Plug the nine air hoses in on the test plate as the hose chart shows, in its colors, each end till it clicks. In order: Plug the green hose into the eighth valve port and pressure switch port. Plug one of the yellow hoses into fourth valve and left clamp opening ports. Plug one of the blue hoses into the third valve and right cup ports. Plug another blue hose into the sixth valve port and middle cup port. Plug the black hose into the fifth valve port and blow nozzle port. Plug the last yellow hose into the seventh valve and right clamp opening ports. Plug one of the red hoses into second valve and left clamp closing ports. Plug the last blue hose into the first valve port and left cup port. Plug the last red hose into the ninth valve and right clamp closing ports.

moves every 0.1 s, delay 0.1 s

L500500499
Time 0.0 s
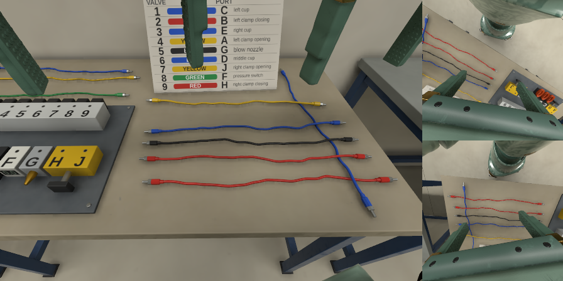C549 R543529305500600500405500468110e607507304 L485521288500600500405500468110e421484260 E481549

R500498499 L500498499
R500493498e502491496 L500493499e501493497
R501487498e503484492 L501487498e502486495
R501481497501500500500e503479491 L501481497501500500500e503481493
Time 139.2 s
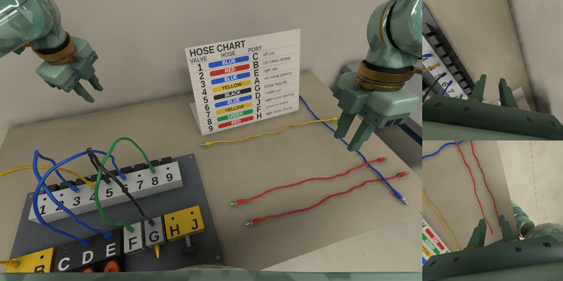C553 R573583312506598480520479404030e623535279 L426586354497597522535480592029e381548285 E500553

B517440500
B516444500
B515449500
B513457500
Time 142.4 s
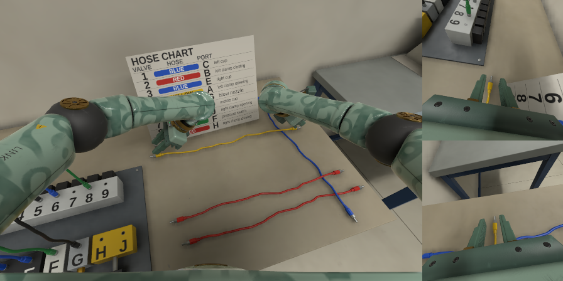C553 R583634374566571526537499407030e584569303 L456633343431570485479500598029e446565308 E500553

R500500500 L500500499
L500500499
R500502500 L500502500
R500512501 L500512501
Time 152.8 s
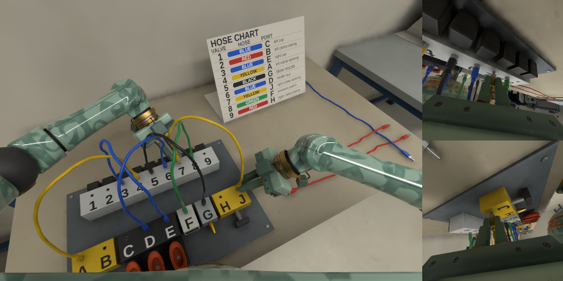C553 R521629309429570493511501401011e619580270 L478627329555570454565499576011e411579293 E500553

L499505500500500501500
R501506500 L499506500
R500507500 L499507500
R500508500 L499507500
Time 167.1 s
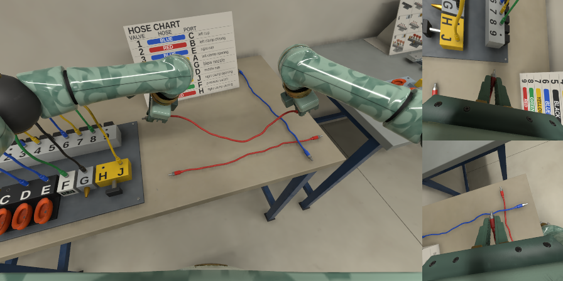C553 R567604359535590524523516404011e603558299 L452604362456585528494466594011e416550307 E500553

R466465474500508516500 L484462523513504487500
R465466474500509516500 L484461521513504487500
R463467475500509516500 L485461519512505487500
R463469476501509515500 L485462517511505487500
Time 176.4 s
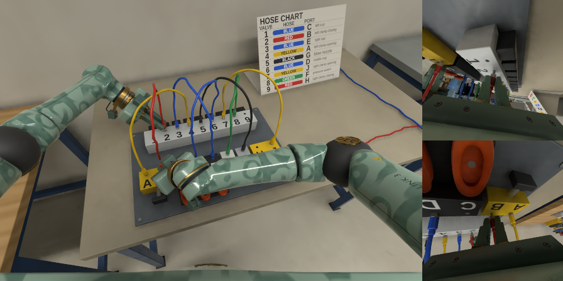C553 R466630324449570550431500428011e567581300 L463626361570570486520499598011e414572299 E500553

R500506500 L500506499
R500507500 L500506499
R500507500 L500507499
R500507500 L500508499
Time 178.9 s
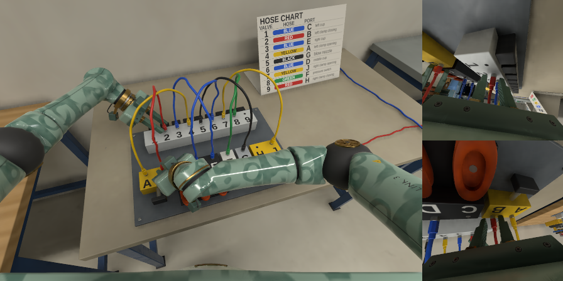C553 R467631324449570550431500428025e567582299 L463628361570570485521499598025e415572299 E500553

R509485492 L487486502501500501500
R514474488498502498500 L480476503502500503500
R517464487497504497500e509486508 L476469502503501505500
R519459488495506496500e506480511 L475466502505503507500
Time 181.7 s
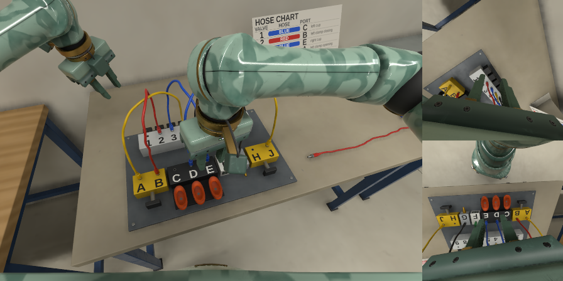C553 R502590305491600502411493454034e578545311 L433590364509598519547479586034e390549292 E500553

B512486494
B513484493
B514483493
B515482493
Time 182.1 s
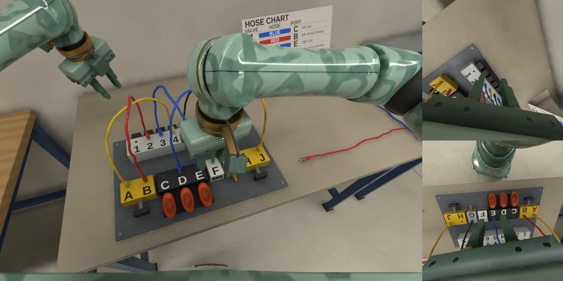C553 R502590305491600502411493454034e579545311 L433590363509598519547479586034e391549292 E500553

B516480492
B517478491
B519477490
B520476490
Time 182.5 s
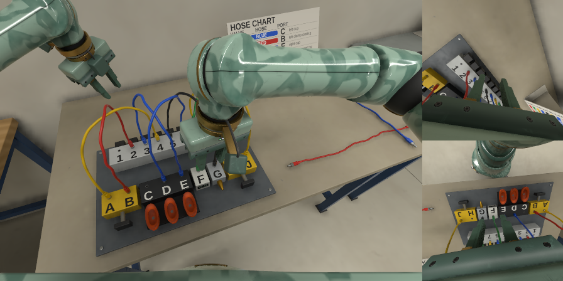C553 R502590305491600502411493454034e577545310 L433590363509598519547479586034e389549291 E500553

B521475490
B522473489
B523472488
B523471488
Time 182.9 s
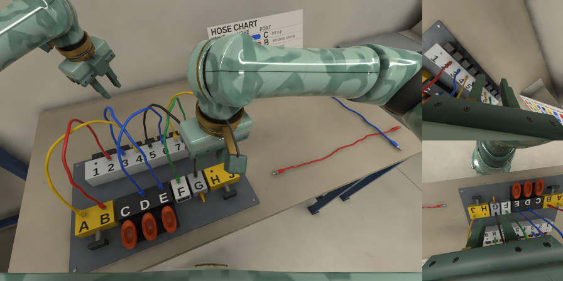C553 R502590305491600502411493454034e579545311 L433590364509598519547479586034e391549292 E500553

B524470488
B525470487
B526469487
B526468487
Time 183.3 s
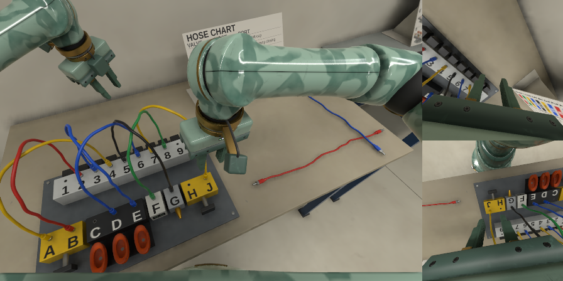C553 R502590305491600502411493454034e579545311 L433590363509598519547479586034e391549292 E500553

B526467486
B527467486
B528466486
B528466486
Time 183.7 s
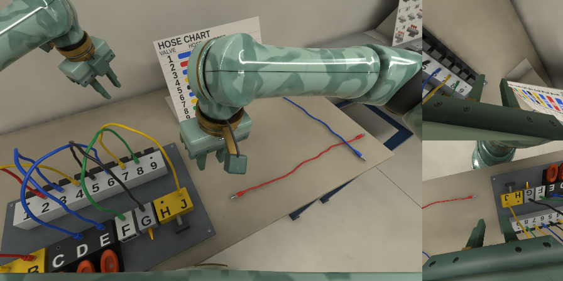C553 R502590305491600502411493454034e579545311 L433590364509598519547479586034e391549292 E500553

B527466486
B527465486
B528465486
B528466486
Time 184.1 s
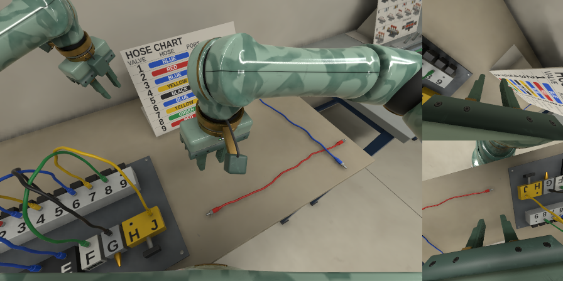C553 R502590305491600502411493454034e579545311 L433590364509598519547479586034e391549292 E500553

B528466486
B528466486
B528466486
B527467486
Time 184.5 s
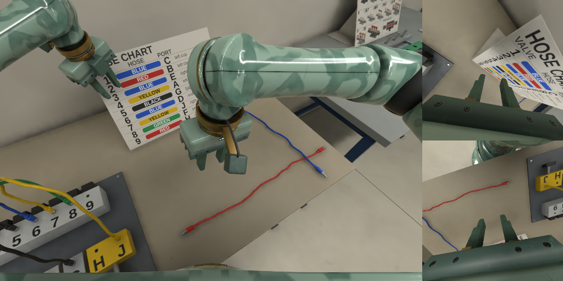C553 R502590305491600502411493454034e579545311 L433590363509598519547479586034e391549292 E500553

B526467486
B526468487
B526469487
B525469487
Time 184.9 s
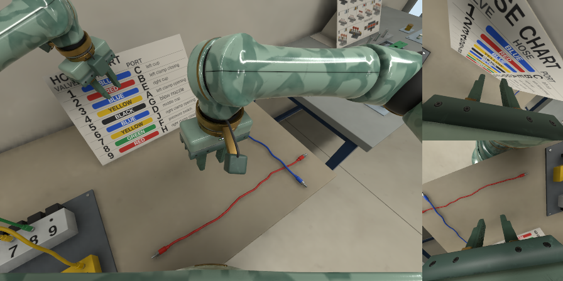C553 R502590305491600502411493454034e579545311 L433590363509598519547479586034e391549292 E500553

B524470488
B523471488
R500499499 B522472488
B522474489
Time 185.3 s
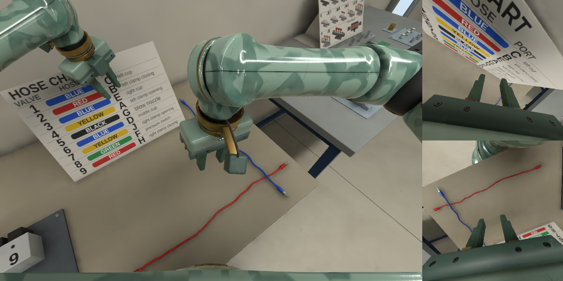C553 R502590305491600502411493454034e579545311 L433590363509598519547479586034e391549292 E500553

B521475490
B520476490
B519477490
B517478491
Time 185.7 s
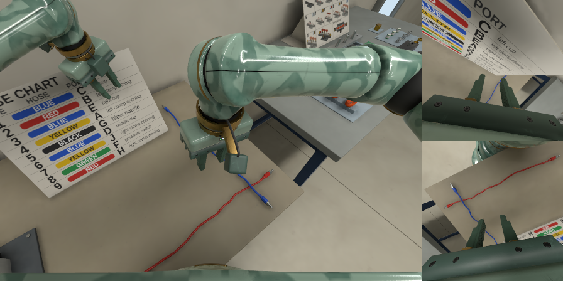C553 R502590305491600502411493454034e579545311 L433590363509598519547479586034e391549292 E500553

B516480492
B515482493
B514483493
B513485493
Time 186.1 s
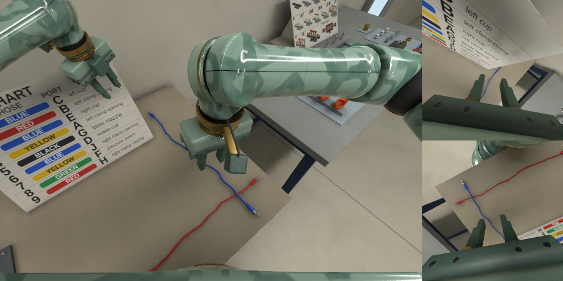C553 R502590305491600502411493454034e578545310 L433590363509598519547479586034e390549291 E500553

B511486494
B510488495
B509490496
B507491497
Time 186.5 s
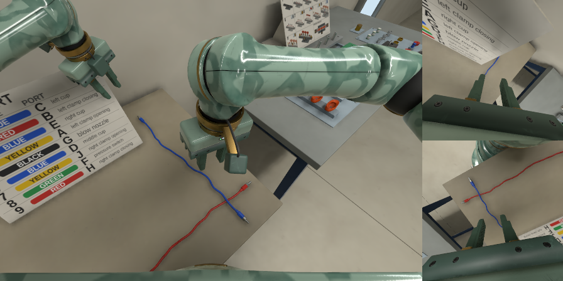C553 R502590305491600502411493454034e578545311 L433590363509598519547479586034e391549292 E500553

B505493497
B504495498
B503497499
hold
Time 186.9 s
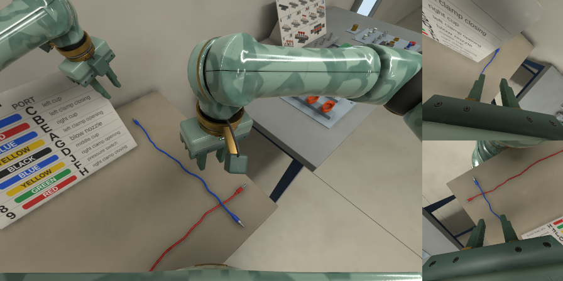C553 R502590305491600502411493454034e579545311 L433590363509598519547479586034e391549292 E500553

hold
hold
hold
hold
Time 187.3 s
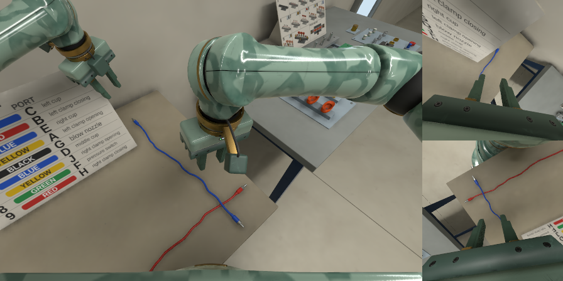C553 R502590305491600502411493454034e579545311 L433590363509598519547479586034e391549292 E500553

hold
hold
R506514495495501498500 L501511508503500505500
R513529491489502495500 L502523517505500510500
R516535490485502494500 L503530523506500513500
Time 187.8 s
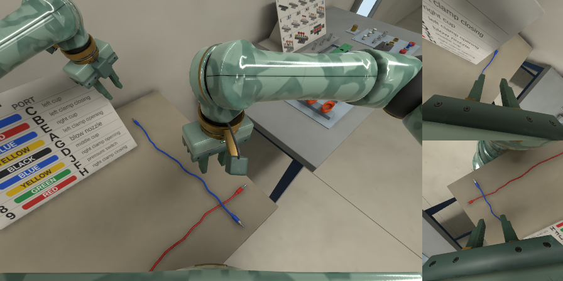C553 R505596304495600494410493456034e580548311 L433595367502597523548479585034e394552295 E500553

R516533488484502493500e504522495 L502532526507500515500
R514529487485502491500e499517497 L500530525507500516500
R512525487485502491500e496512498 L498528523506499517500
R510519488485501491500e493508499 L496524521505498517500
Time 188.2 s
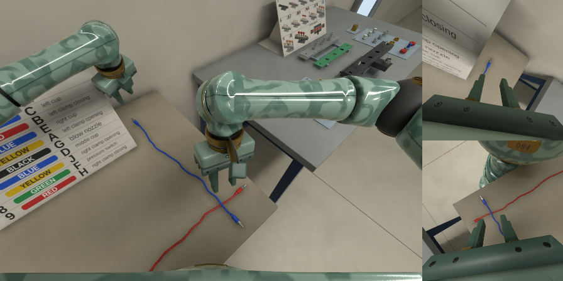C553 R511609298506595471408494461034e580556309 L433608378479593530552484584034e405557300 E500553

R510514489485500490500e490505501 L495521518505497518500
R510512489485500490500 L494516512504495518500
R510512490485499491500 L493514506503494517500
R511515492485499491500 L492515501503493517500
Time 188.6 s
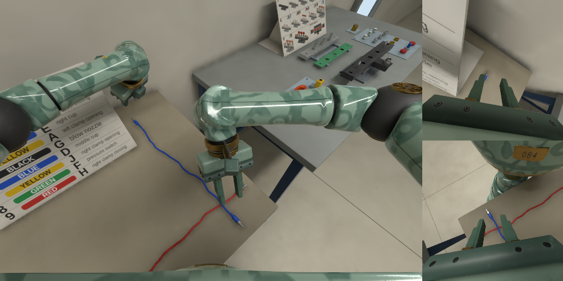C553 R515616294519584450408498461034e576558309 L430616383455583532549493587034e418561305 E500553

R511520493486499492500 L493519497502493516500
R509527495489499494500 L495524495502494513500
R506531496492499496500 L496528495502496509500
R504528497496500498500 L498527497501498505500
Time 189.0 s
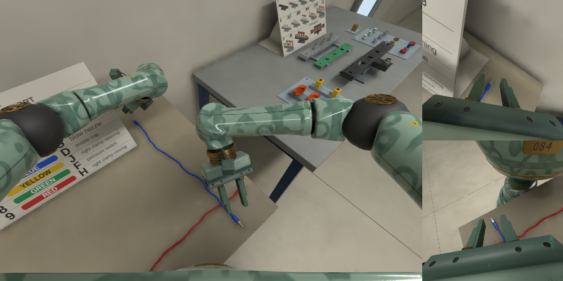C553 R520629291528571435408500460034e571565307 L428628382436571529541500591034e428567305 E500553

R502523499499500499500e496518492 L500522499500499502500
R500513500 L501512499
hold
R500500499 L499500499
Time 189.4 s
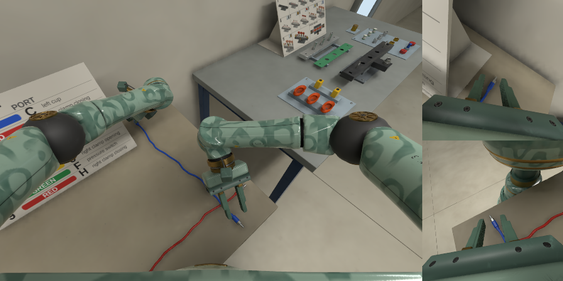C553 R520634291528570435408500460034e569570306 L428633382435571529541500591034e433569305 E500553

hold
R500502499 L500501500
R501513497 L500512501501501500500
R501523494500500501500 L500522501501503500500
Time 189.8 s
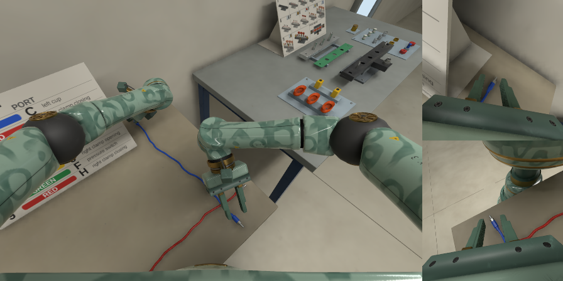C553 R520636291528571435408500460034e569572305 L427635382436571529541500591034e435570305 E500553

R501522496 L500521501
R500515499 L500514500
R500509500 L501508499
R500504499 L500504499
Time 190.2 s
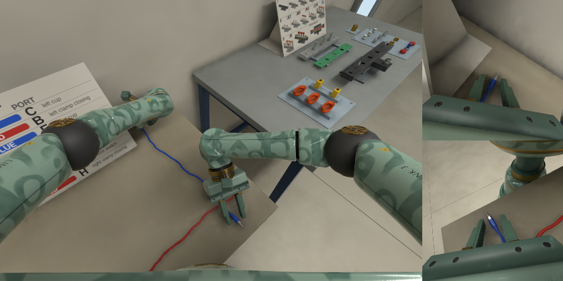C553 R520644290528571435408499460034e568576302 L427643382436571531543500590034e440573304 E500553

R500502499
hold
hold
R500499500500500500466 L500500500500500500466
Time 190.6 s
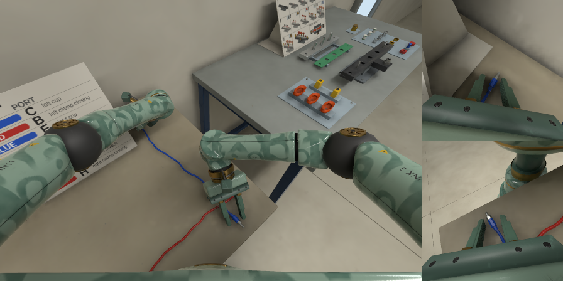C553 R520644290528571435408499460033e568577302 L427643382436571531543500590034e440573304 E500553

hold
hold
hold
hold
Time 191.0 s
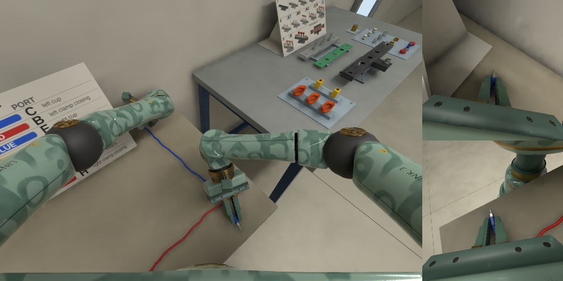C553 R520644290528571435408499460011e568577302 L428643382436571531543500590011e441573304 E500553

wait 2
R499489499501500500500 L501487499500500499500
R497477500502500501500 L504473498500500497500
R493470502504500502500 L507463496499500495500
R490468503506501504500e508483508 L511458494499500493500e467481503
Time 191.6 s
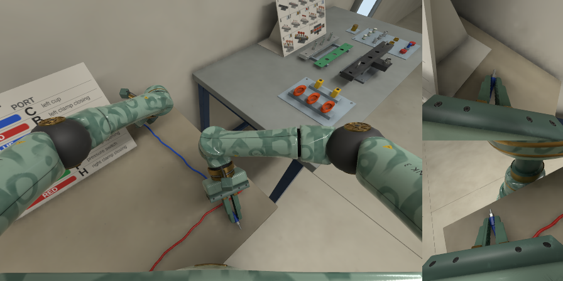C553 R518636290527574438408499460011e570571305 L429633381439573531544498590011e430570304 E500553

R488469505508501505500e507484507 L514455492499500490500
R486471506510500506500e504483507 L516454490498500488500
R483472508511500507500e502483506 L516454490497500487500
R481473510513500508500e501485505 L517454490497500485500
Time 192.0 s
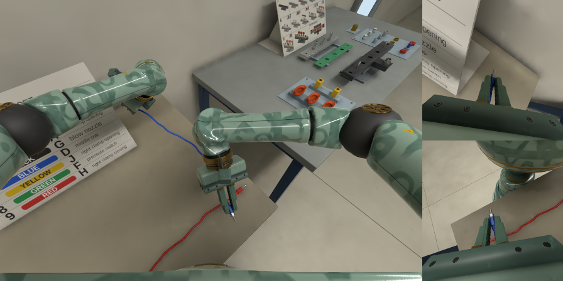C553 R513624293520583448408497460011e572564308 L435616378451582530544493590011e418561305 E500553

R480475510513500509500 L516454489498499484500
R480476510514499509500 L513454488498499483500
R479477511514499510500 L510455487497499482500
R479480511514499510500 L507458487497499482500
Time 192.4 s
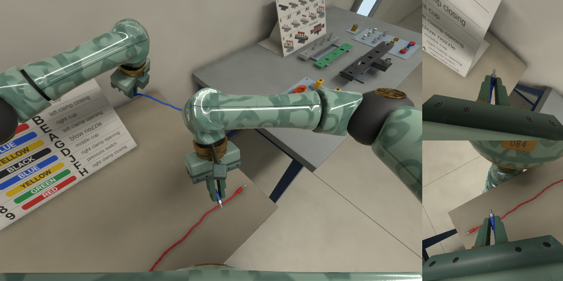C553 R504613297509594466409494458011e572558310 L441597374471592528540485590011e409553303 E500553

R480482512513499510500 L503460489498499482500
R481484513513498510500 L498463489498499483500
R482486513512497510500e499504499 L491468490498499484500
R484490510510498509500 L487473491498498485500
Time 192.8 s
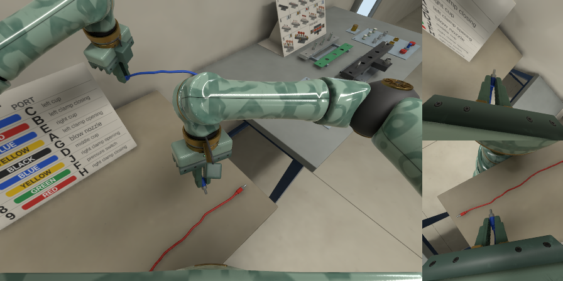C553 R496606303495599486412489454011e571557310 L441581369495597525534478591011e400546299 E500553

R491495506505499505500 L491484494498499491500
hold
L501499500500500500500
hold
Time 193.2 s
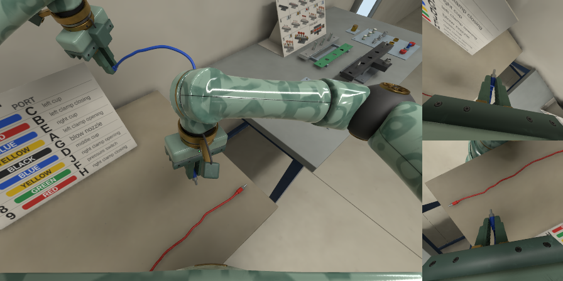C553 R492604306488599492413486452011e571558310 L438575367506597523530476592011e397545298 E500553

R500499499
hold
B499501500
L500500500 B497502500
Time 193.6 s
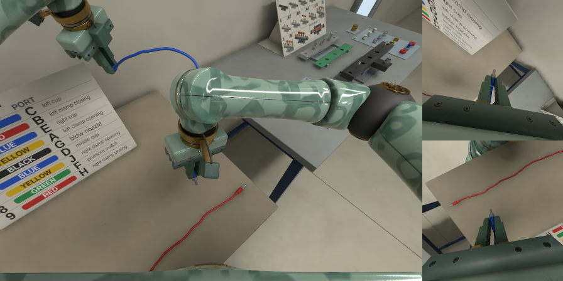C553 R492604306489599492413486452011e571558310 L438575367506597523530476592011e397545297 E500553

B495504501
B493507501
B490509501
B488511502
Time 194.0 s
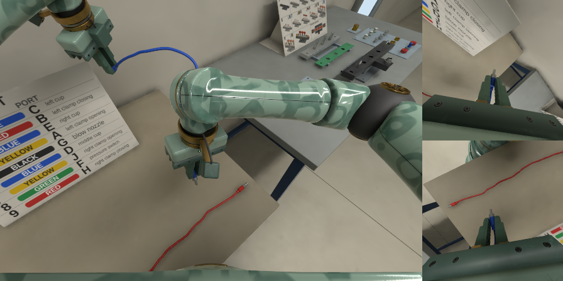C553 R492604306488599492413486452011e570558309 L438575367506597523530476592011e396545297 E500553

B486513503
B483515503
B481517502
B479520503
